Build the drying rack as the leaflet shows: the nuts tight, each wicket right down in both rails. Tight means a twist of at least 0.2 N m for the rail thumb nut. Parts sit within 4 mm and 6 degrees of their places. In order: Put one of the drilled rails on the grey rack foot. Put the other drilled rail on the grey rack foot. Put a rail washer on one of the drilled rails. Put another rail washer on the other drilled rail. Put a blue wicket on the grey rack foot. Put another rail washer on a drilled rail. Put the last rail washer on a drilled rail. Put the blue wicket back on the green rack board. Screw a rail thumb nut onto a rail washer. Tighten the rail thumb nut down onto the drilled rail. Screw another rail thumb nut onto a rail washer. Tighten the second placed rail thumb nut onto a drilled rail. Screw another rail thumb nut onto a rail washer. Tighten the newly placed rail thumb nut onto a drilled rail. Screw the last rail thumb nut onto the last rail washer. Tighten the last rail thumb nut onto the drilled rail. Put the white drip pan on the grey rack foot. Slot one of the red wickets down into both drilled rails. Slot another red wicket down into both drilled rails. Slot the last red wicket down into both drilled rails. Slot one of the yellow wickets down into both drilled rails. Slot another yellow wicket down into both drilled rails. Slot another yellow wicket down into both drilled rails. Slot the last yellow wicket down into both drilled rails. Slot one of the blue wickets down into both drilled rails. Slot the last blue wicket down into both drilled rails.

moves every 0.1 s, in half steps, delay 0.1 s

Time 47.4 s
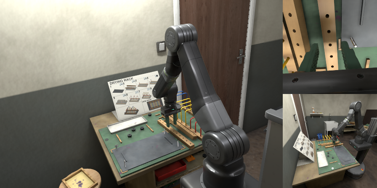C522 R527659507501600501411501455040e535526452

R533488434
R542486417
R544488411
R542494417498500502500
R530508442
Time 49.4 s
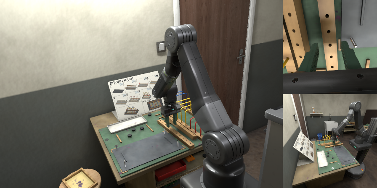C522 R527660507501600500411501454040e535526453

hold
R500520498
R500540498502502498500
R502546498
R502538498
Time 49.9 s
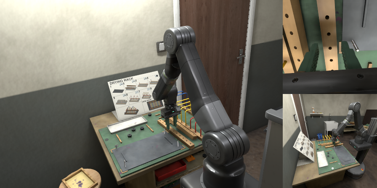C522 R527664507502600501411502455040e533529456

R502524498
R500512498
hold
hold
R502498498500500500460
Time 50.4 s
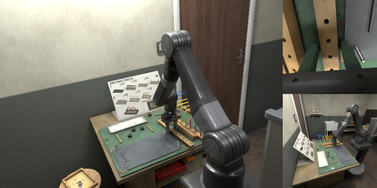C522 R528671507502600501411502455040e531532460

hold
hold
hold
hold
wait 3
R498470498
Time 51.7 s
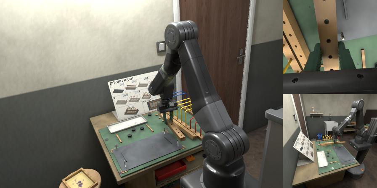C522 R521651504502600501402502479028e535523447

R420472466500586502500
R422488465500586502500
R422498465500586502500
R422506465500588502500
R424520467500586502500
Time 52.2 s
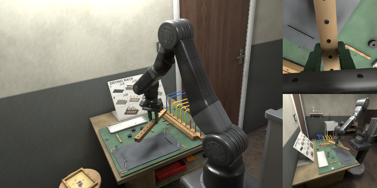C522 R499646495501600499419502558028e528520437

R432534467502578502500
R453546477502554502500
R479548489500528502500
R494532498
R500512498500502500500
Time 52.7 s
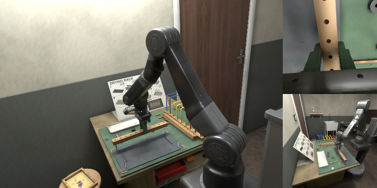C522 R486657490501600499458501591028e517526438

R502500498
hold
hold
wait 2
R502502500500502502500
R502506500500502504500
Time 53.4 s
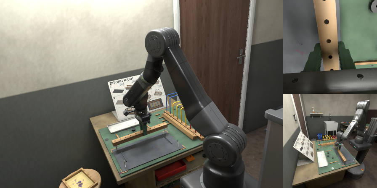C522 R486657490501600500458501591028e516526439

R502506500
R502504498
R502506498
R500508498
R500508500
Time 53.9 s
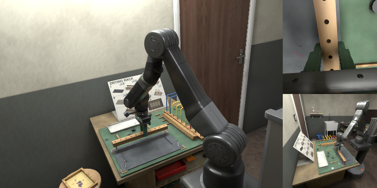C522 R486660490499600499459500591028e515527440

R502508500
R502508500
R502508498
R502508498
R502510498
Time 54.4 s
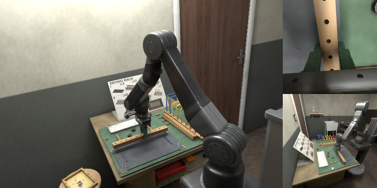C522 R486663490499600499459500591028e514529442

R502510500
R502508500
R502508500
R502508498
R502508498
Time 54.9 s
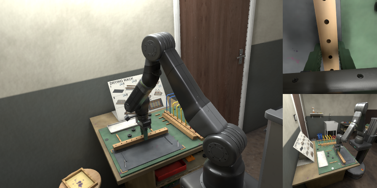C522 R486666490499600499459500591028e512531443

R502508498
R502508500
R502508500
R502504500
hold
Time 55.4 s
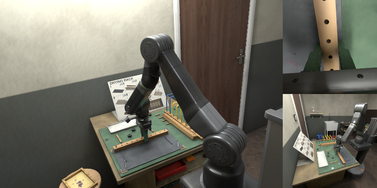C522 R486669490499600499459500591028e511532445

hold
R502502498
R502504498
hold
hold
R502498498
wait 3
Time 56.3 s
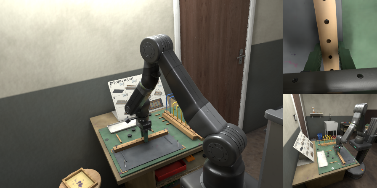C522 R486669490499600500459500591028e510533445

R502498500500500500515
R502498500500500500513
hold
hold
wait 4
R500472498500498500500
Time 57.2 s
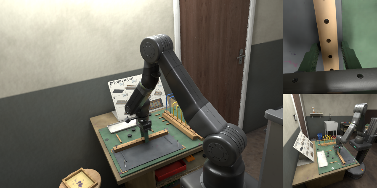C522 R486669490499600499459500591041e511533445

R504442500498492500500
R517412509496472498500
R537400521494450496500
R566414537492432493500
R593440552493422491504
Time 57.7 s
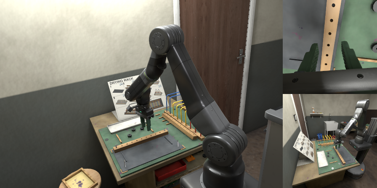C522 R492650493502600497435504576041e520524439

R606470561493420489500
R610490566495420490500
R612504568497420488500
R612514566499418488500
R600534561503418488500
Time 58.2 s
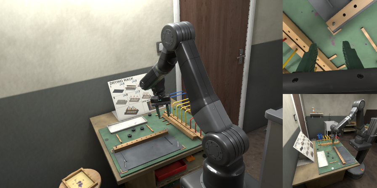C522 R520644511514599498402515510045e531523446

R583552552505422488500
R552560532503442490500
R525556516502466494500
R510534505502484496500
hold
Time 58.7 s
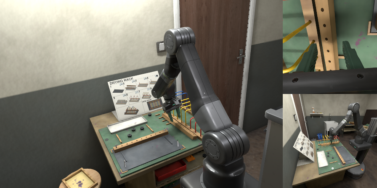C522 R536658521520598508412522459045e534529457

R500500498
hold
R500502498
R504518498502500500500
R508534501
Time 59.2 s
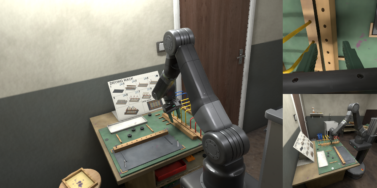C522 R536659521521597510412523458045e534530458

R508538503
R506534500
R506522498
R504512500
R500508498
